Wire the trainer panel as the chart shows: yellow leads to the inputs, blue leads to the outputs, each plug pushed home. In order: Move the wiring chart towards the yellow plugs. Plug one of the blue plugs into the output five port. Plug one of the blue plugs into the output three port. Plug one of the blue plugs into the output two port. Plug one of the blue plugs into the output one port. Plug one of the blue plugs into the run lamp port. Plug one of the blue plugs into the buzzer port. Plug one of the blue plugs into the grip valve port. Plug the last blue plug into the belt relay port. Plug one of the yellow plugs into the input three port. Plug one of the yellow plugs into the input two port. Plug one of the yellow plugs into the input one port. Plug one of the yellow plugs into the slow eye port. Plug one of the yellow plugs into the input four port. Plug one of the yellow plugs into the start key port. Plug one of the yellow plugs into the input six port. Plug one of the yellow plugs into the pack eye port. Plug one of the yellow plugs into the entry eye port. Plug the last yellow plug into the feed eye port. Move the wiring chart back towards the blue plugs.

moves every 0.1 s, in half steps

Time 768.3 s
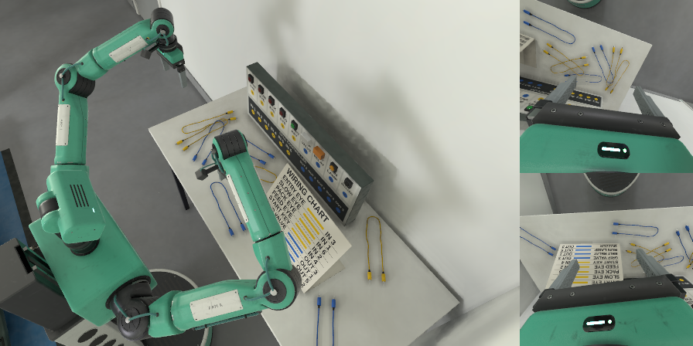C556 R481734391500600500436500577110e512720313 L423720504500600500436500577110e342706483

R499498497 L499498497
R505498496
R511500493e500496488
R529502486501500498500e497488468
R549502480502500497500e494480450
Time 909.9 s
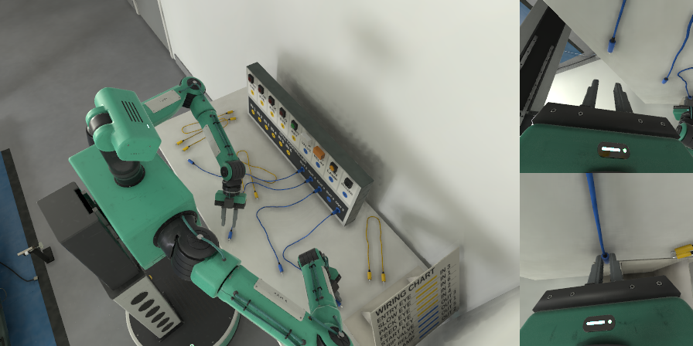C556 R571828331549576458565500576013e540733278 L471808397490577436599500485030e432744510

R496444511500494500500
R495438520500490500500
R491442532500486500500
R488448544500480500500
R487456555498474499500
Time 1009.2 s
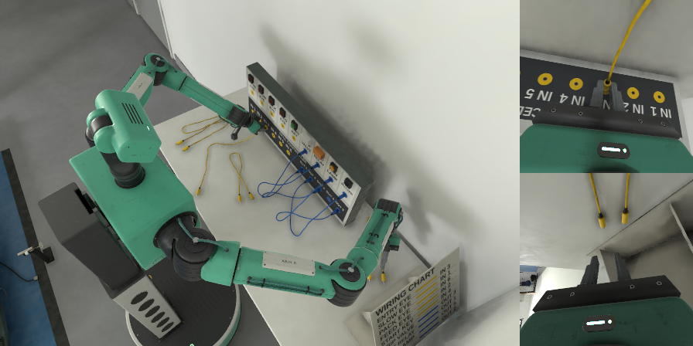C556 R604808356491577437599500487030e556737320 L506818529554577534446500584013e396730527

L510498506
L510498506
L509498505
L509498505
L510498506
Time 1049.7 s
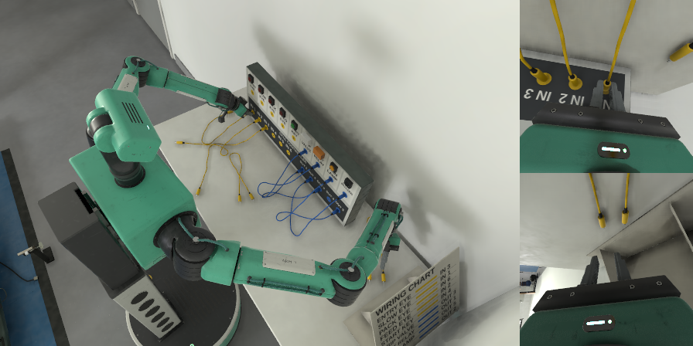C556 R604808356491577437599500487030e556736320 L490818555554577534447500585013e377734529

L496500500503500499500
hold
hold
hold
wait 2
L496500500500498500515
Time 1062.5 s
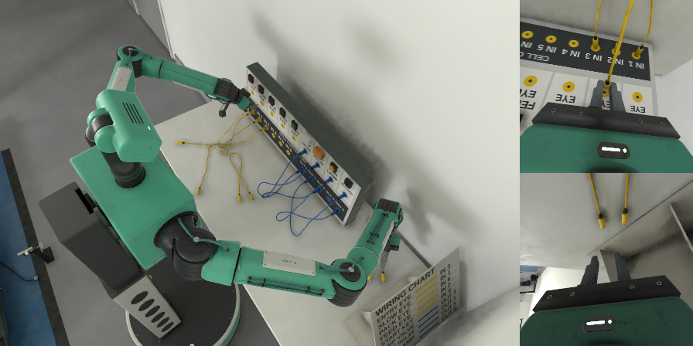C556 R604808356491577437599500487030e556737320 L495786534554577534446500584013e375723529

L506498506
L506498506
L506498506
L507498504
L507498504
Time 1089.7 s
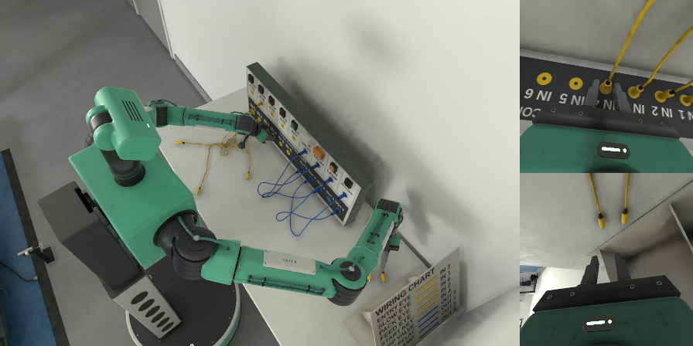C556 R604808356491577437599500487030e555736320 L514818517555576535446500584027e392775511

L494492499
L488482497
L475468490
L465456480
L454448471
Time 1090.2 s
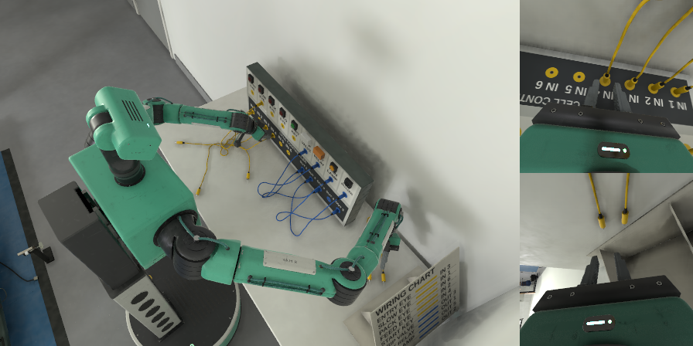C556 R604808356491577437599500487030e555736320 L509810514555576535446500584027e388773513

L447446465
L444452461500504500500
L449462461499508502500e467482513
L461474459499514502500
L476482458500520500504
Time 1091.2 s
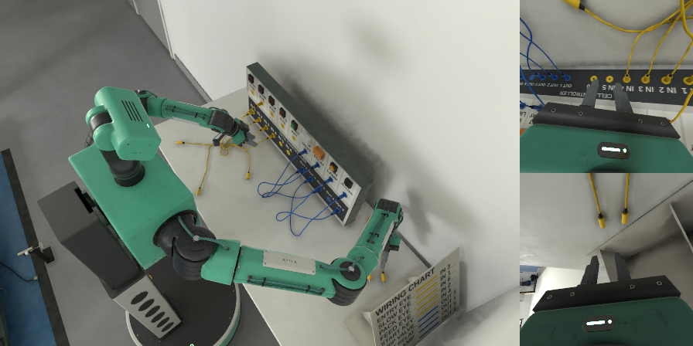C556 R604808356491577437599500487030e555736320 L496799492563576514479500598031e375767517

L494496458500532500500
L493496457500532500500e498482508
L493496459500532500500
L495498465499532502500
L495500472499532502500
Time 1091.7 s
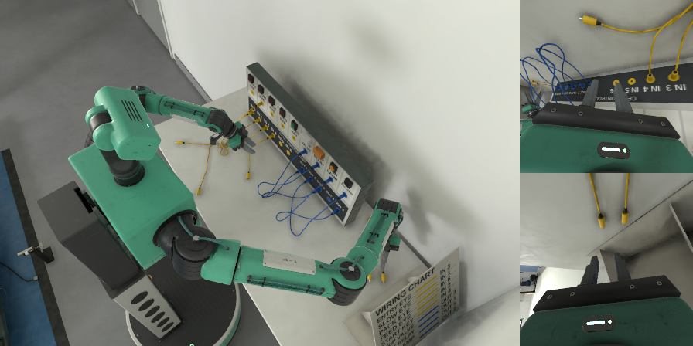C556 R604808356491577437599500487030e555736320 L495798482564577495508500600031e374763519

L496500479498532499500
L495502485498532499500
L494502487500532500500
L495502488500532500500
L494504490500532500500
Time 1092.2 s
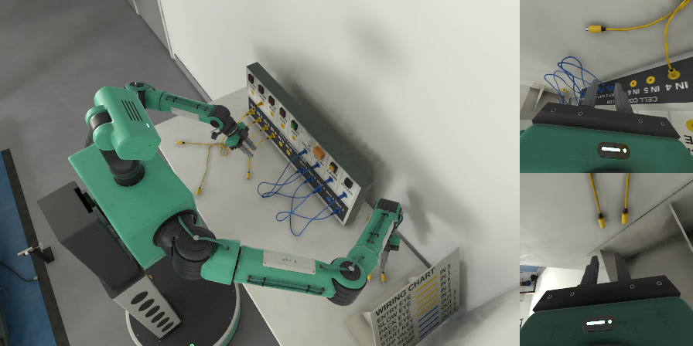C556 R604808356491577437599500487030e555736320 L494799478560577476537500593031e373759521

L494504490500532500500
L496502491500532500500
L494504490500532500500
L494504490500532500500
L494504490500532500500
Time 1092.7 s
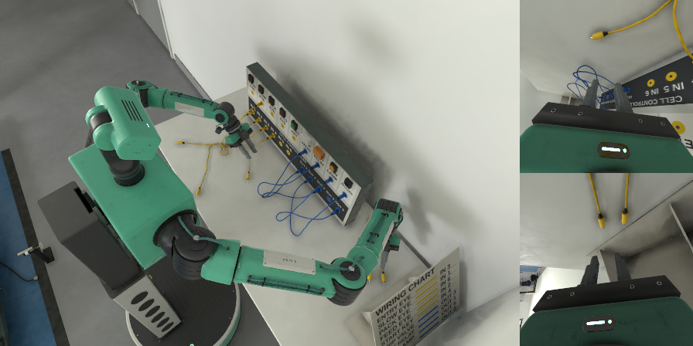C556 R604808356491577437599500487030e555736320 L493801476550577460562500578031e375758522

L494504490500532500500
L492504491500532500500
L492504491500532500500
L493504492500532500500
L493504492500532500500
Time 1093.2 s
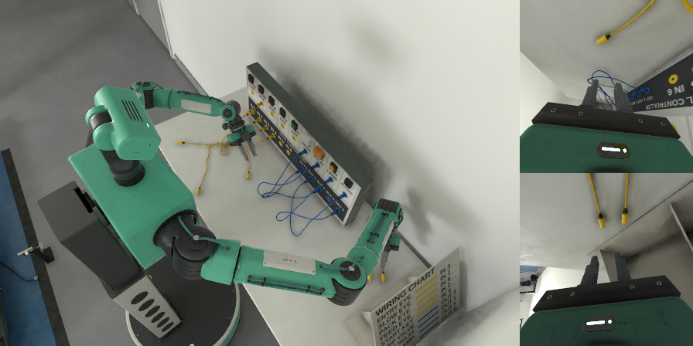C556 R604808356491577437599500487030e555736320 L492802473536577447583500556031e380759521

L492504493500530500500e528498500
L492502491500530500500
L492502491500532500500
L492502493500532500500
L492504493500532500500
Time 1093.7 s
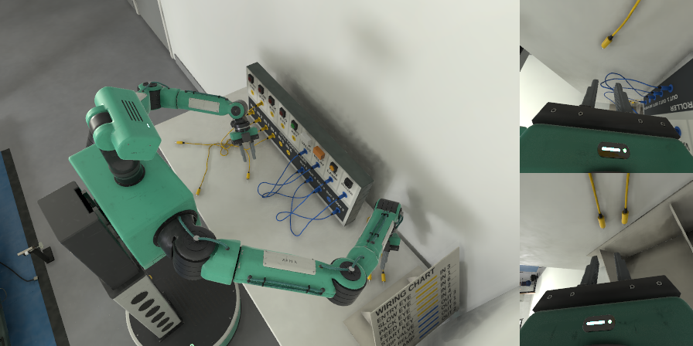C556 R604808356491577437599500487030e555736320 L490803471519577439595500530031e387759521

L491504492500532500500
L491504492500532500500
L491504495500532500500
L491502495500530500500
L493502496500528500500
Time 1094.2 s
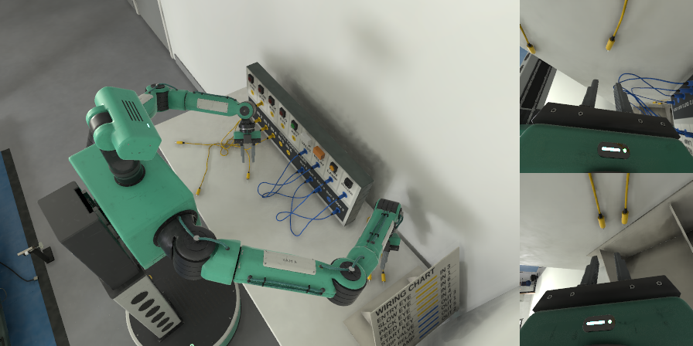C556 R605808356491577437599500487030e555736320 L489805470501576435600500502031e395760519

L494502494500524500500
L493502496502516501500
L495502497502510501500
hold
L497498501
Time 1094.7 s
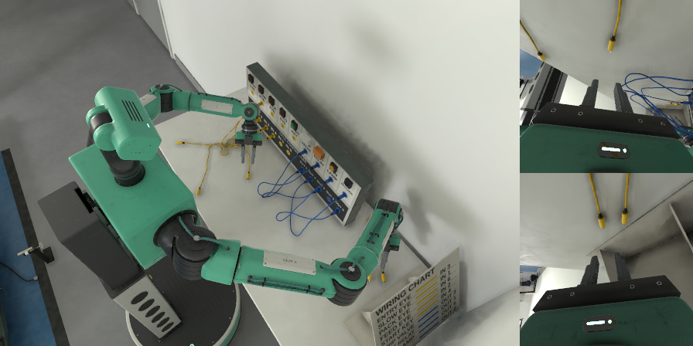C556 R604808356491577437599500487030e555736320 L488806469494577436600501491031e399760518

hold
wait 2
L498504499
L497514501
L497528501e505506496
L497540498499502497503
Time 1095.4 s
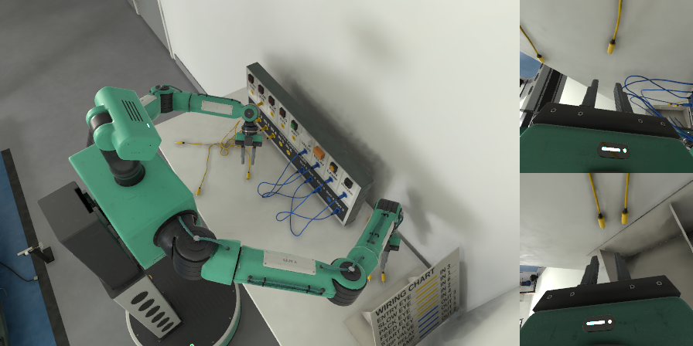C556 R604808356491577437599500487030e555736320 L488809469494577436600501491031e399760518

L497546498
L497550498500502500495
L498550499500502500500
L498552499
L497548501
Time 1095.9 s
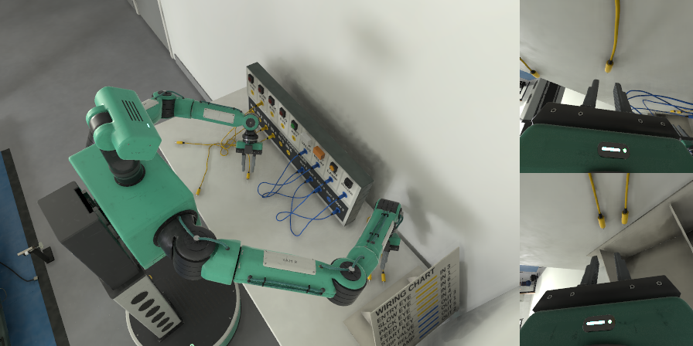C556 R605808356491577437599500487030e555736320 L488822469493576436599500489029e400766515

L497542501
L497530501
L498518499
hold
hold
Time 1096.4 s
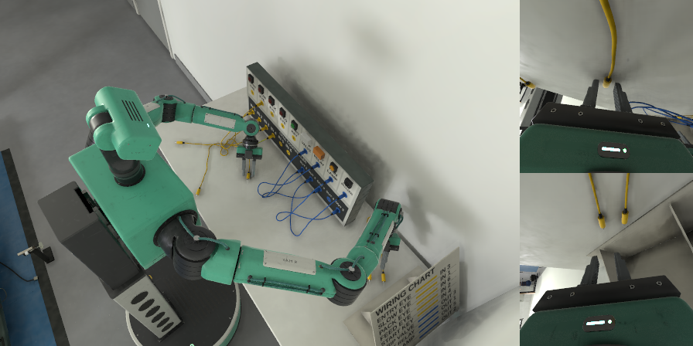C556 R604808356491577437599500487030e555736320 L488829469493576436599500489029e400769513

hold
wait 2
L497500501
L497502501
L498504499
hold
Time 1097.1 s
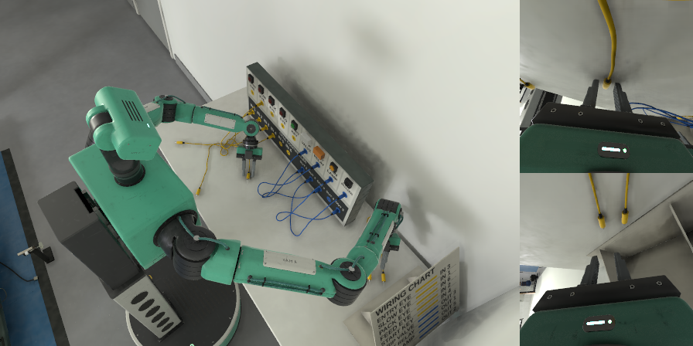C556 R604808356491577437599500487030e555736320 L488830469493577436599500489029e400769513

L497502498
L496502500e506496501
L497502501
L499500502
L498502499
hold
L497498501
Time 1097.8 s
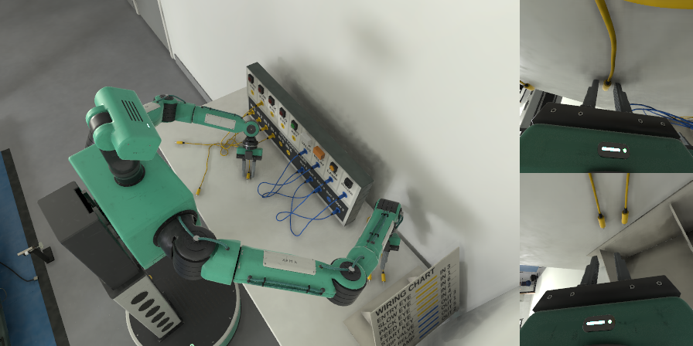C556 R605808356491577437599500487030e555736320 L488831469493576436599500489029e401769513

hold
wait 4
L498498499500500500494
hold
hold
hold
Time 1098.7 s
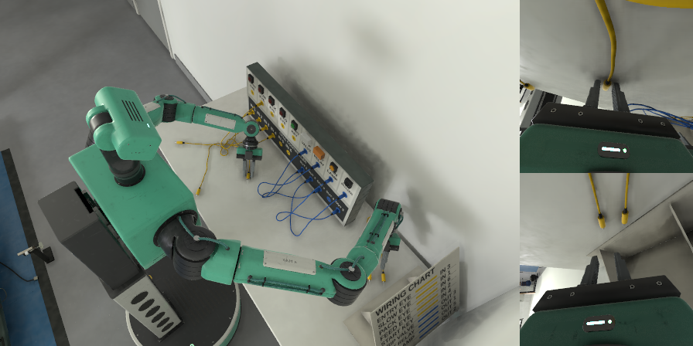C556 R605808356491577437599500487030e555736320 L488831469493576436599500489023e401769513

L497498501499500497477
hold
L496498500500500500500
hold
L498498499
hold
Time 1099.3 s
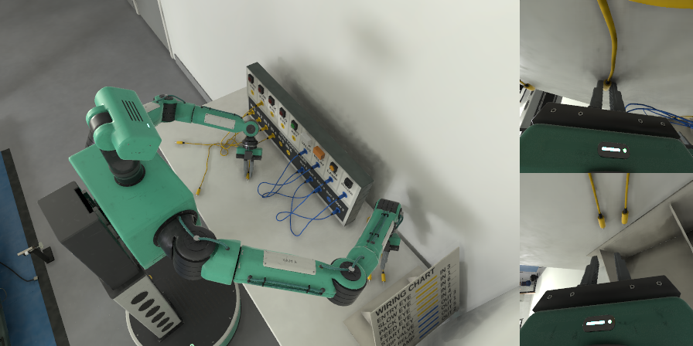C556 R605808356491577437599500487030e555736320 L488831469493576436599499489013e400769513

hold
hold
L497492501
L497484501
L497472501
L496460500
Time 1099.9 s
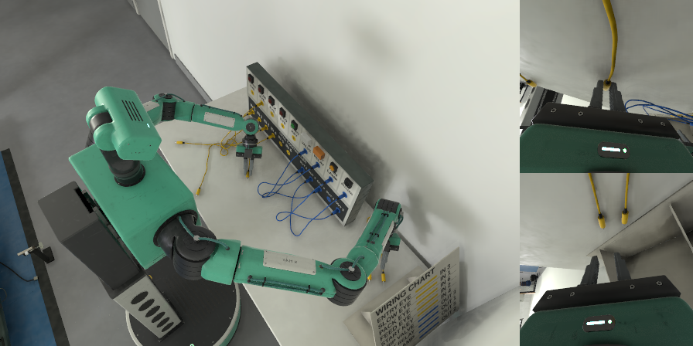C556 R605808356491577437599500487030e555736320 L488827469493577436599499489013e400768514

L495446497500498500500
L492436498500496500500
L489434498500492500500
L489436503497486501500e478474518
L487442506497480501500
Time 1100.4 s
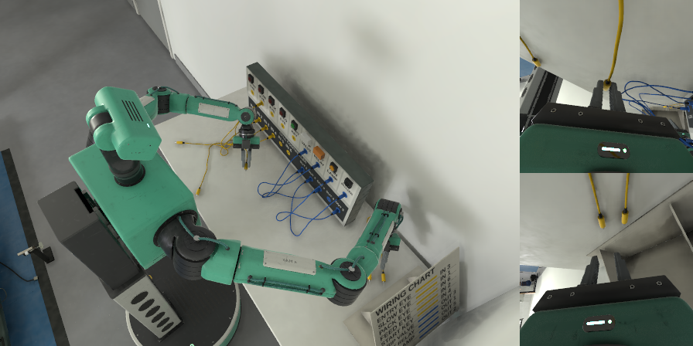C556 R605808356491577437599500487030e555736320 L486811469499576435600500497013e395762518

L486448508500476500500
L486452508500472500500
L485454510500470500500
L484456512500468500500
L483454513500468500500
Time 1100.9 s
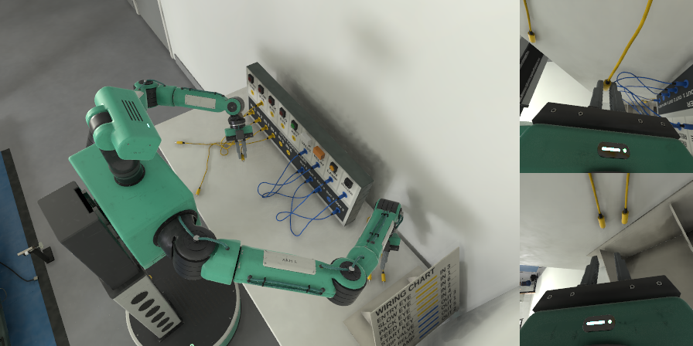C556 R604808356491577437599500487030e555736320 L483799472516577438597500524013e383757522

L483456513498468499500
L484460516498470499500
L483468518499470502500
L485474519499468502500
L485478522500468500500e458478506
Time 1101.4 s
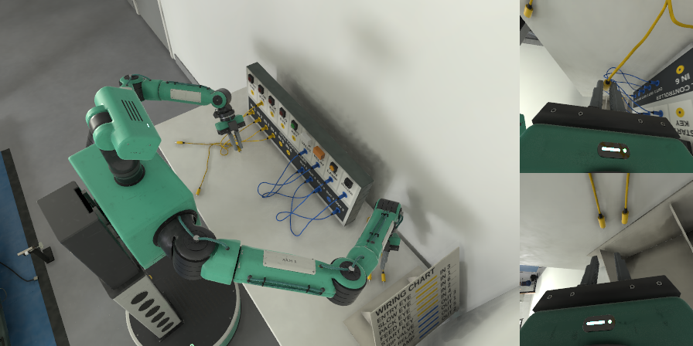C556 R604808356491577437599500487030e555736320 L479790477533576444586501551013e370752524

L484482523501470498500
L483484525500470500500
L483484525500468500500
L483486525500468500500
L483486525500470500500
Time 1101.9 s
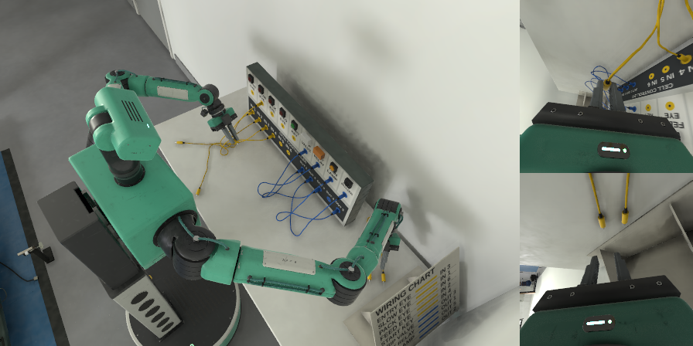C556 R604808356491577437599500487030e555736320 L475786484547577456568500574013e358746524

L483486525500470500500
L483486525500468500500
L482486527500468500500
L482486527500470500500
L483486525501470498500
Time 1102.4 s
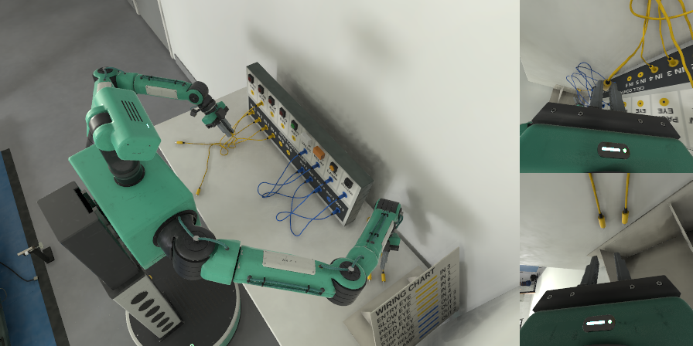C556 R604808356491577437599500487030e555736320 L471783491557577471544500590013e348742523

L484486523501472498500
L486488520500476500500
L488490516500480500500
L491494511500486500500
L494496506500492500500
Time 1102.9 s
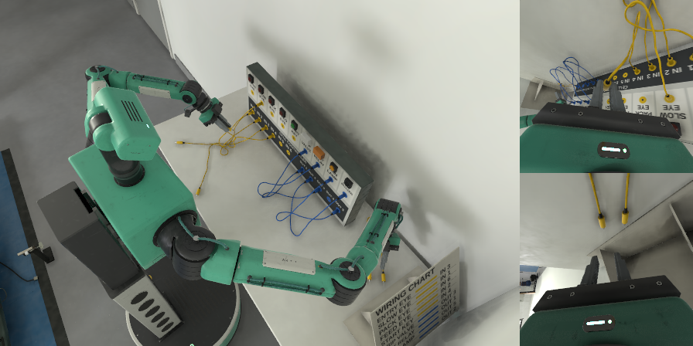C556 R604808356491577437599500487030e555736320 L468781495562576482527500596013e342739521

hold
hold
L497498498
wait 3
R498504499
R498510499
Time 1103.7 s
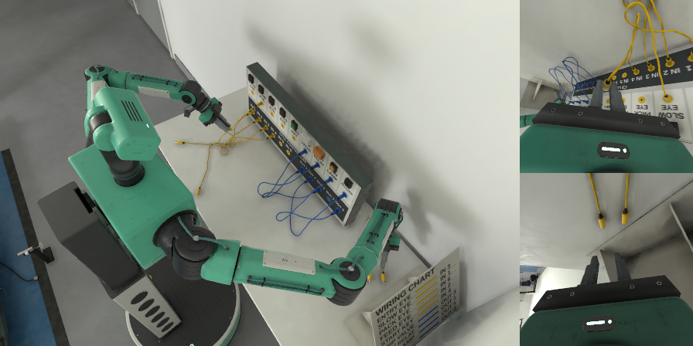C556 R604809356491577437599500487030e555736321 L468781496562576483527500596013e342739521

R497522498
R498532496
R498542496
R499544497500502500503
R498546496
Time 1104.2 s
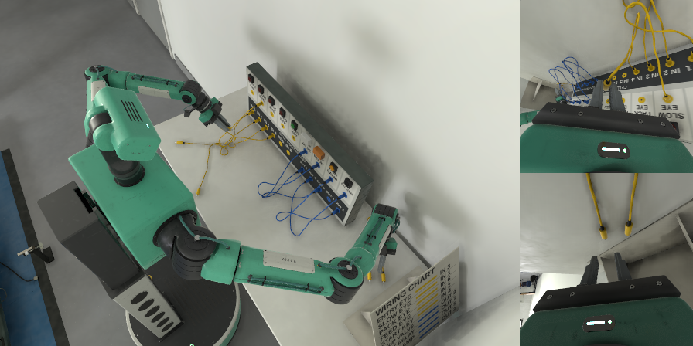C556 R604818356491577436599501486033e555741323 L468781496562576483527500596013e342739521

R499546497500500500496
R499544497
R498538499501500498500e498516524
R497526498
R498512499
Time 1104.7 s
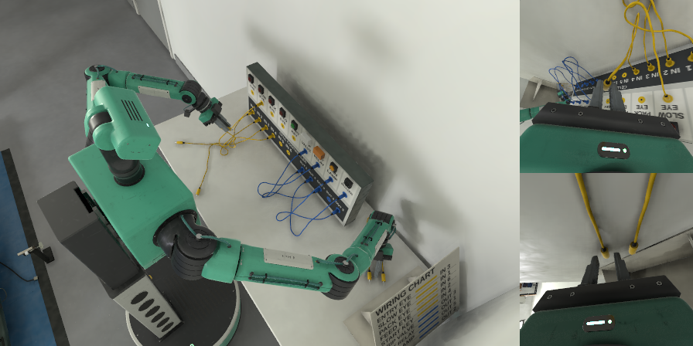C556 R604829355491577436599500486029e554746327 L468780496562576483527500596013e342738521

R498504499500500500500
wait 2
R498498499
hold
R498500499
R497502501
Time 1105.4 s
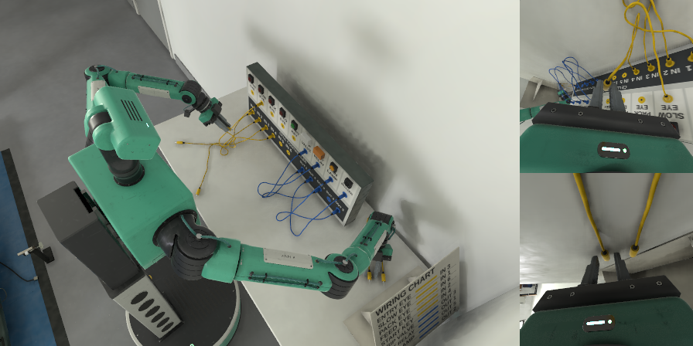C556 R604830356490577436599500486029e554746328 L468781496562576483527500596013e342738521

R497502501
R497502498
hold
R498502499
R498502499
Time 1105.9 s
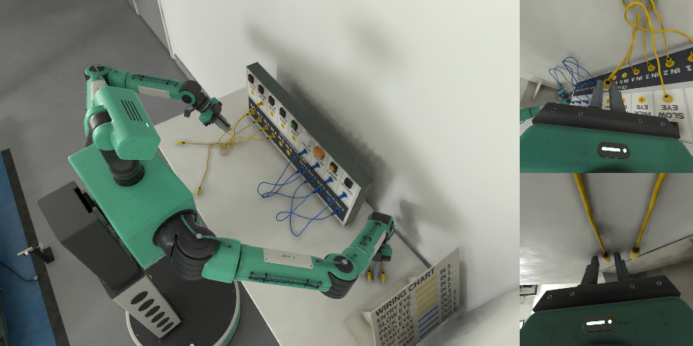C556 R604831356490577436599500486029e554747328 L468781496562576483527500596013e342738521

R498502499
hold
R497502498
R498498499
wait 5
R498498496500500500494
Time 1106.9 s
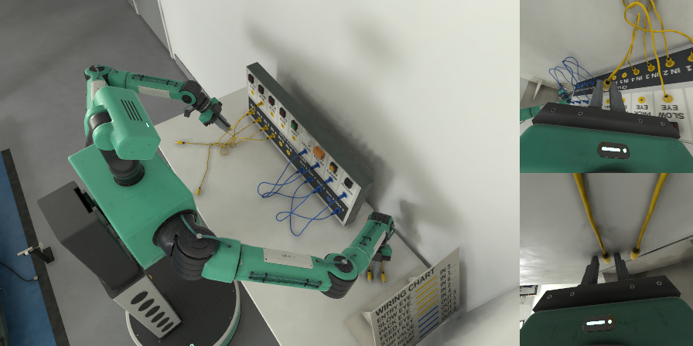C556 R604831356491577436599500486026e553747328 L468781496562576483527500596013e342738521

hold
R498498499
hold
R498496499500500500477
hold
R498498499
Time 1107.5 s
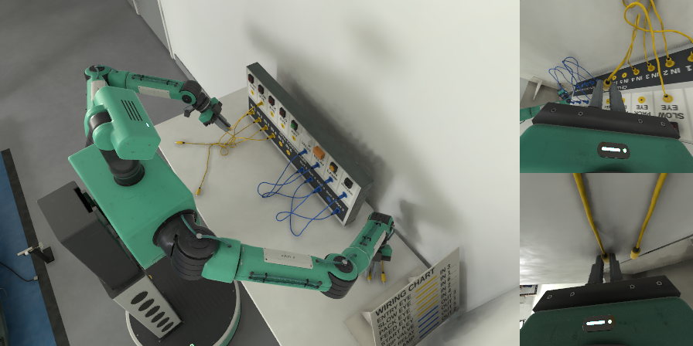C556 R604831356490576436599500486012e554747328 L468781496562576483527500596013e342738521

hold
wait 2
R499494497
R498490496
R498482496
R498474499
